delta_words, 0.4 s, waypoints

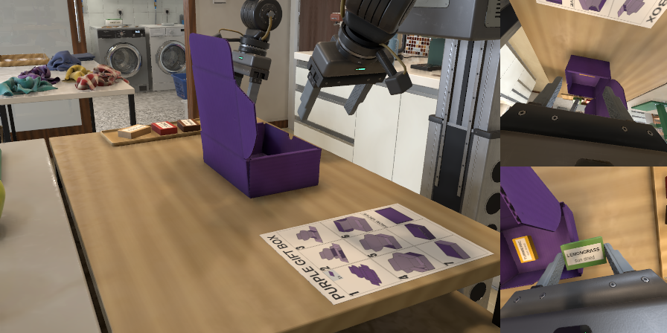R -24 237 1080, -23 97 -11, -46 0 89, 73. L 126 170 760, -21 82 53, -92 1 -38, 77. Base. Camera 351, 0 33 94, 100 0 0

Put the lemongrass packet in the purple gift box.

R right 26 down 27 near 77 tipaway 0 close 4 L right 1 B500500500
